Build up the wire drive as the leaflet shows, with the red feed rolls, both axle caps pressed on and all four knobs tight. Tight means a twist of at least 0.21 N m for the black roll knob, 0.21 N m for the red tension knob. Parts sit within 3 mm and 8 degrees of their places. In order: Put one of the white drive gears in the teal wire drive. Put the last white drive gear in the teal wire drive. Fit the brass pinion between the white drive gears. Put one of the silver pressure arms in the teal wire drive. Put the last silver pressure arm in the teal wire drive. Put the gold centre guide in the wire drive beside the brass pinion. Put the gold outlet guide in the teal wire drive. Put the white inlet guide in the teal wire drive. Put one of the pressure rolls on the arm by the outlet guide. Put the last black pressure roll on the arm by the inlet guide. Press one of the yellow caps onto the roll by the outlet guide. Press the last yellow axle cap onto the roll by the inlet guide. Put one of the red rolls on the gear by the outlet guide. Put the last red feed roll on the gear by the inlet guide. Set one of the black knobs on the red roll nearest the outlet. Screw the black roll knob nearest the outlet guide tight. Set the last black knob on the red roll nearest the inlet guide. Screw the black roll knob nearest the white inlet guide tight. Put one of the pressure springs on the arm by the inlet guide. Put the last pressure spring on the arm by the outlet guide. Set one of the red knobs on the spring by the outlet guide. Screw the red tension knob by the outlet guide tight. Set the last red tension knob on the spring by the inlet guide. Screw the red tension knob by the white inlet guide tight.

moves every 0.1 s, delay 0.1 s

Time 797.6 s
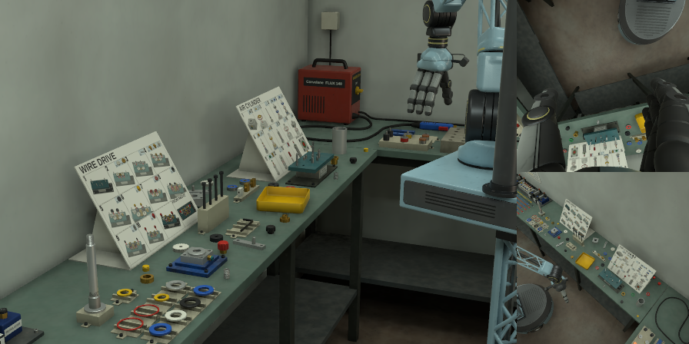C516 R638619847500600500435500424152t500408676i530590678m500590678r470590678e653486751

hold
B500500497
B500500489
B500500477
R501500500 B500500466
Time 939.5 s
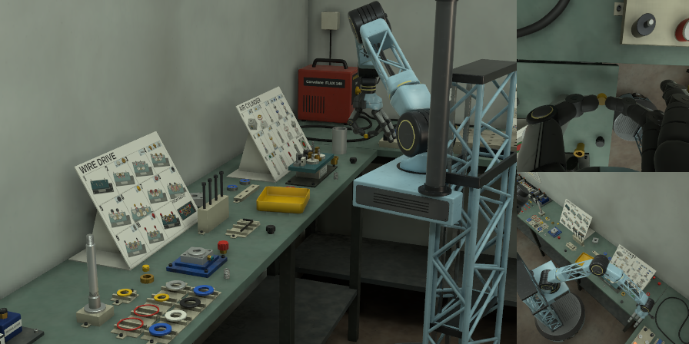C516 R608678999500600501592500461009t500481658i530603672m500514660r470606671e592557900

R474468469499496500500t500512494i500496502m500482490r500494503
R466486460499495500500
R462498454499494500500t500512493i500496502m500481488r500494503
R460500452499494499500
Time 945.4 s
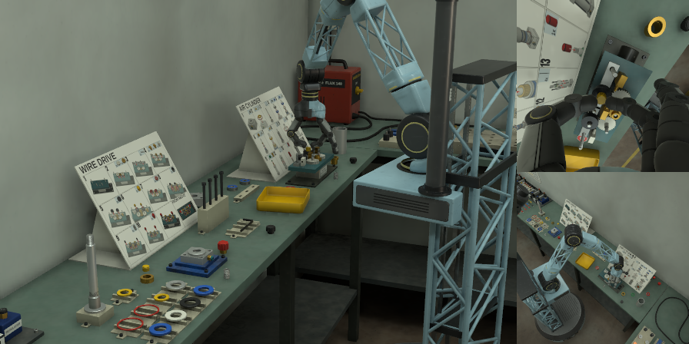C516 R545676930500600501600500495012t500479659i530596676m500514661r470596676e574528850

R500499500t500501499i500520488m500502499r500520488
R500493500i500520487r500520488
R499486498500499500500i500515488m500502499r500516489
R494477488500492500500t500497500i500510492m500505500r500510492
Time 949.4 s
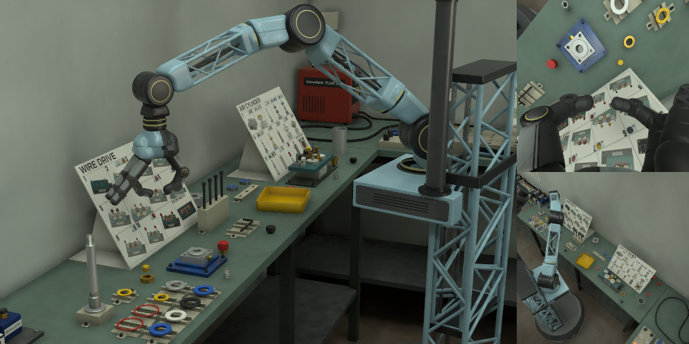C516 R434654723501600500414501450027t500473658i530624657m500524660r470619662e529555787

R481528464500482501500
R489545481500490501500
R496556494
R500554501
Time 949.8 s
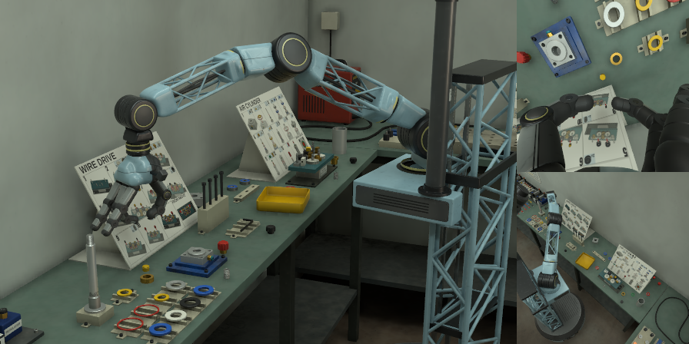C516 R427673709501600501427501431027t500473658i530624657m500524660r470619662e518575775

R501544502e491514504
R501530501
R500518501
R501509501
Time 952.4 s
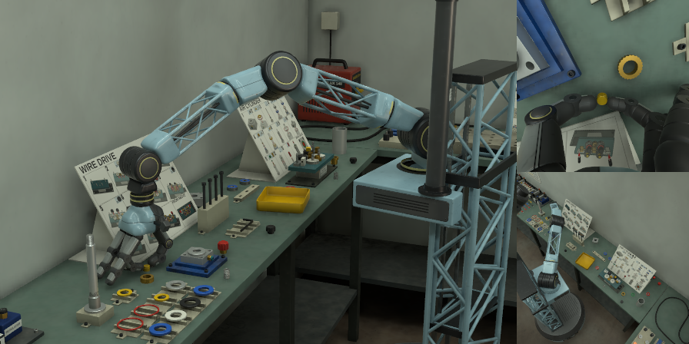C516 R428699710500600500427500432014t500479658i530624657m500516660r470619662e513585775

Rt500503498i500499501m500494496r500504496
Rt500507495i500495504m500487492r500501499
Rt500511493i500491507m500482489r500497503
Rt500509495i500492507m500487493r500495504
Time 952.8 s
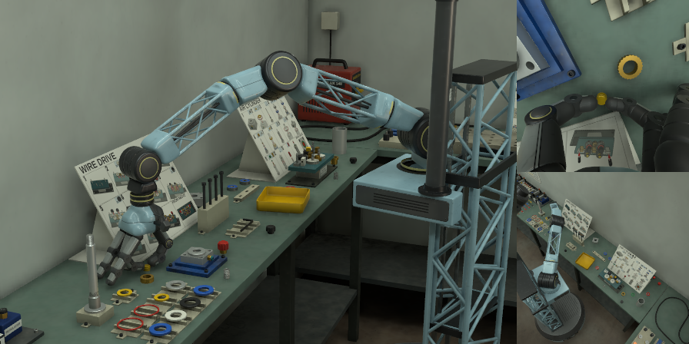C516 R428699710500600500427500432011t500480657i530619662m500514659r470616664e513585775

Rt500510496i500492506m500485493r500495503
Ri500492506m500484492r500496503
Rt500511495i500492505m500483491r500495503
R500500500t500512494i500492505m500482489r500493505
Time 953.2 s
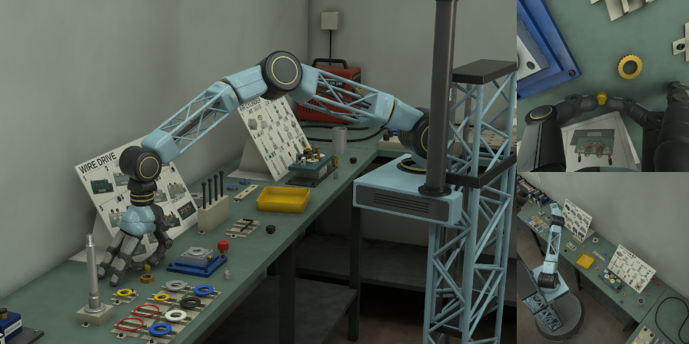C516 R428699710500600500427500432010t500480658i530611668m500514660r470612667e513585775

R501496500i500492505r500495503
R501489501i500492505r500494504
R500478501i500493504r500497502
R500467500i500495502r500496502
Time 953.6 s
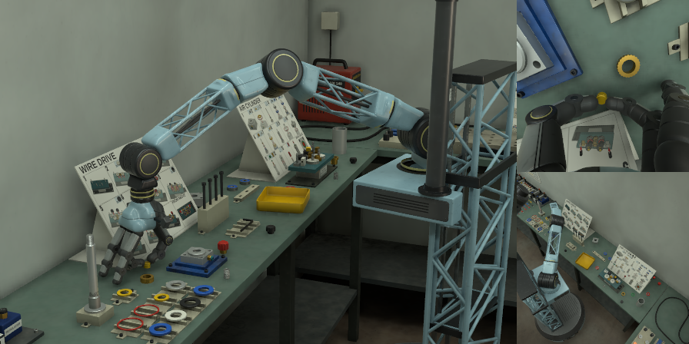C516 R428694710500600500427500432010t500481658i530603673m500514660r470606671e514582776

R500453500i500496502r500498501
R502445502t500509495i500496501m500486493
R512449511500498500500t500507497i500498501m500490496r500499500
R523460522500497500500t500505498i500502499m500493497r500501499
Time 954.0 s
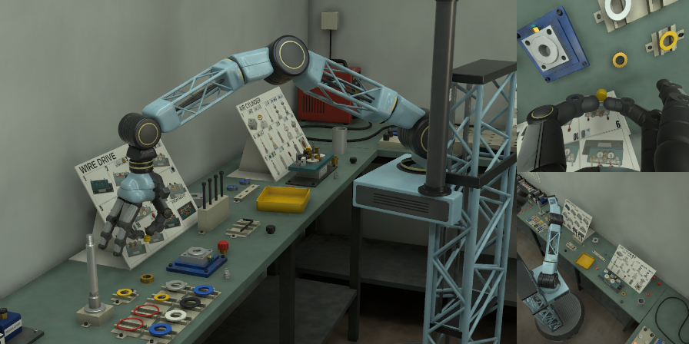C516 R428675711500600500427500432005t500482657i530598675m500511659r470604673e517575777

R532476532500496499500t500503499i500508496m500497499r500503498
R538492537500494499500i500511494r500507496e522461536
R542500541500494499500i500511493r500508495
R545500544500494499500i500509494r500507495
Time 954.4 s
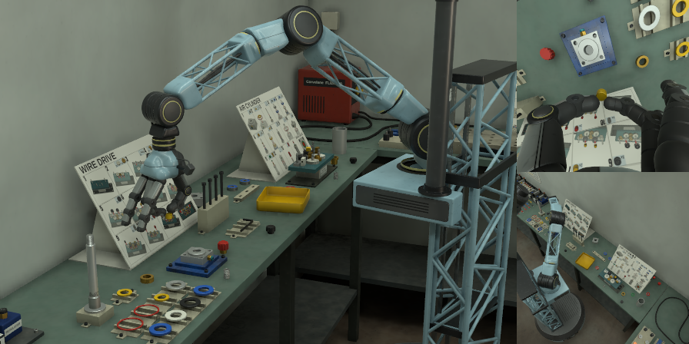C516 R443667725499600500433499426005t500482658i530606671m500511660r470607670e527556789

R545499545500493499500
R542500547500493498500i500504497r500504497
R539501549500494498500
R537500551500494499500
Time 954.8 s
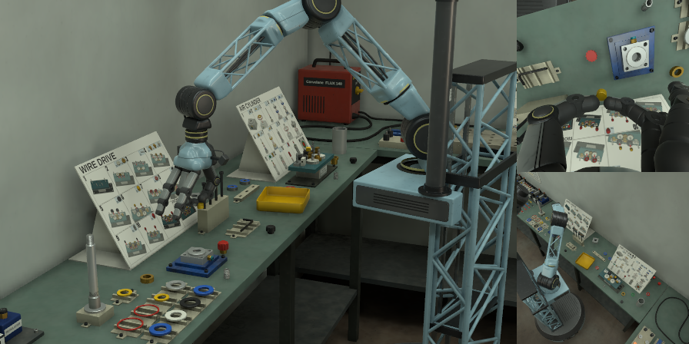C516 R462667745499600499440499420005t500483658i530614665m500511660r470613666e541540804

R534500553501493499500
R532500554501493499500
R531501555500494499500
R530500555500494499500
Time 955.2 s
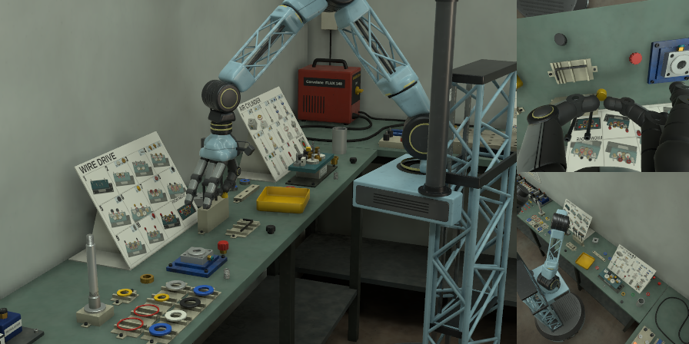C516 R476667768499600500449499414005t500483658i530614665m500511660r470614665e555530815

R530499555500493499500e529486524
R530500555501494499500e530487522
R530500555501494499500
R530500554500494499500
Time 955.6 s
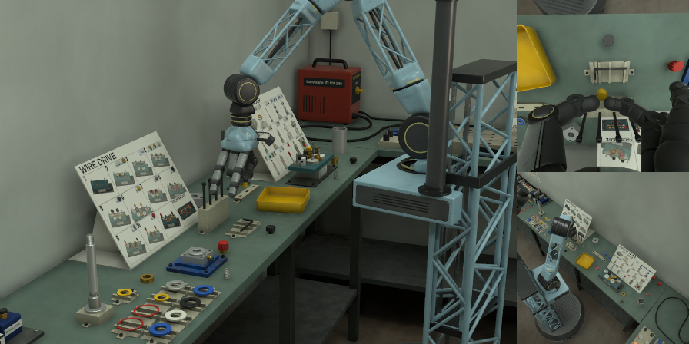C516 R490667793499600500458499409005t500483658i530614665m500511660r470614665e569522826

R530500554500494499500
R530500555501494499500
R530500555501493499500
R530500554500493499500
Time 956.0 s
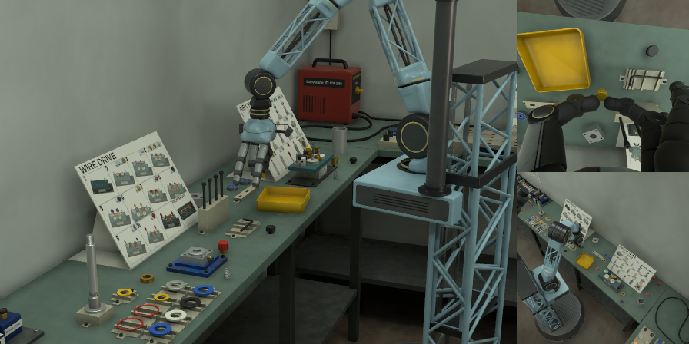C516 R503667816499600500467499406005t500483658i530614665m500511660r470614665e584518831

R530500555500494499500
R530500555501494499500
R530499554501494500500
R529499555501494500500
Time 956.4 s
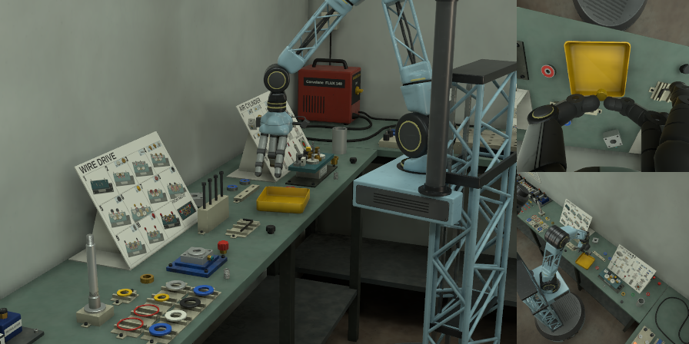C516 R516667840500600499477499403005t500483658i530614665m500511660r470614665e596515834

R527500556501494499500
R525501557501494499500
R521500558501493499500
R519500559501493500500
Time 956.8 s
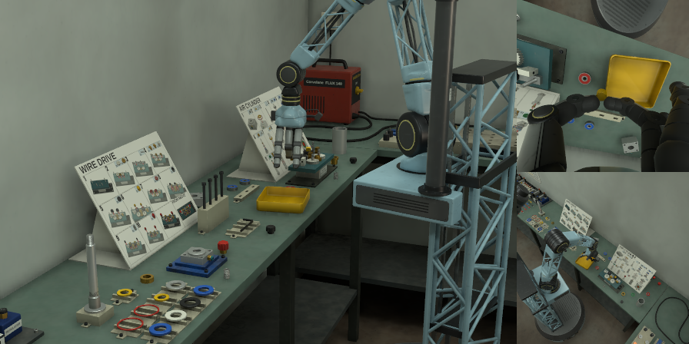C516 R529667868500600499488499401005t500483658i530614665m500511660r470614665e604515840

R515500561501494500500
R512500561501494499500
R510501561501493499500
R511502560501493500500
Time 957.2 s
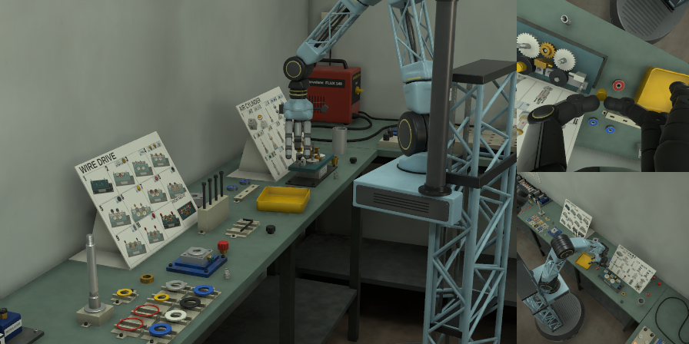C516 R534667895500600499499499400005t500483658i530614665m500511660r470614665e608519853

R511507551501494500500e507514532
R510513537501496500500
R506516521
R502515508
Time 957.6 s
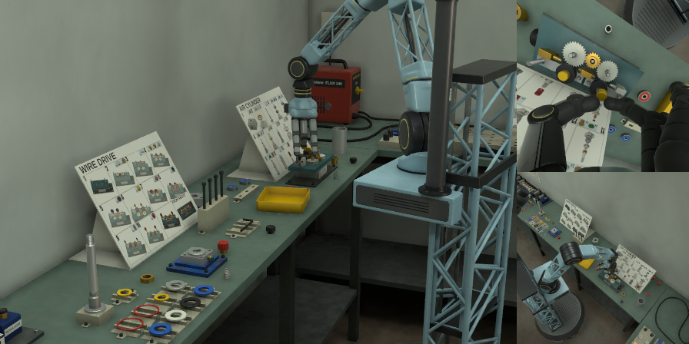C516 R539672912500600499505499400005t500483658i530614665m500511660r470614665e610524865

R500510501
hold
hold
hold
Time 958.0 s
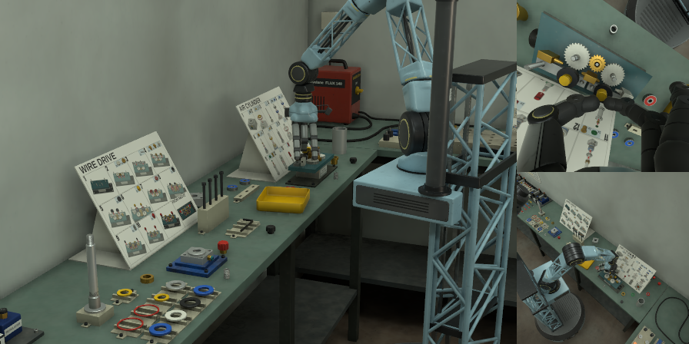C516 R539674913500600500505500400005t500483658i530614665m500511660r470614665e609525867

hold
R497498498501495501500
R495497497501491502500
R495498497501491502500
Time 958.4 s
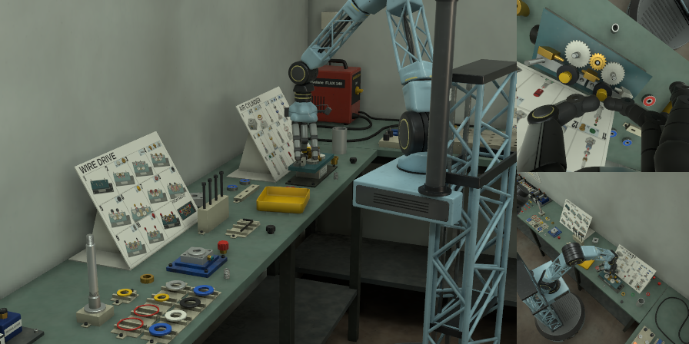C516 R537673912499600501512501401005t500483658i530614665m500511660r470614665e610525866

R497499499501492502500
R498500499
hold
hold
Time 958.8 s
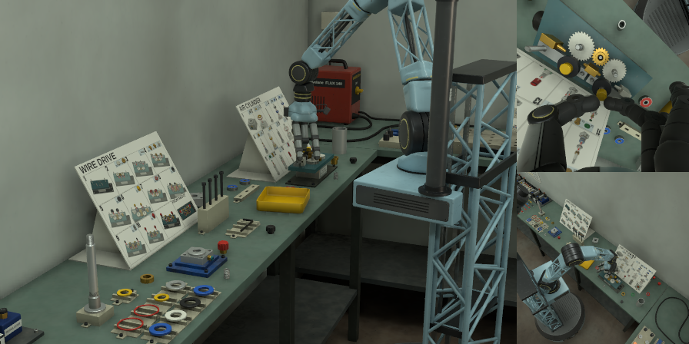C516 R536673912497600501519502402005t500483658i530614665m500511660r470614665e610525866

hold
hold
R500503501
R500505501
R500506501
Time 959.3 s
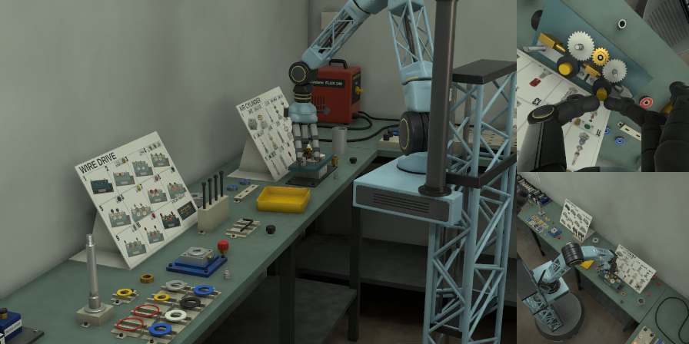C516 R536674912497600501519502402005t500483658i530614665m500511660r470614665e610525867

R500506500
hold
hold
hold
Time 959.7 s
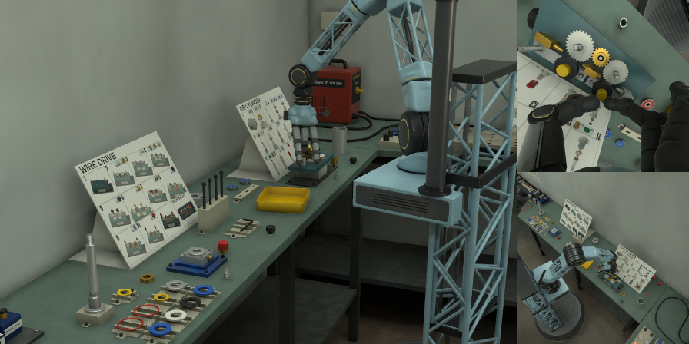C516 R536676912497600501519502402005t500483658i530614665m500511660r470614665e610526868

R500502500
R500505500
R500506500
R500507500
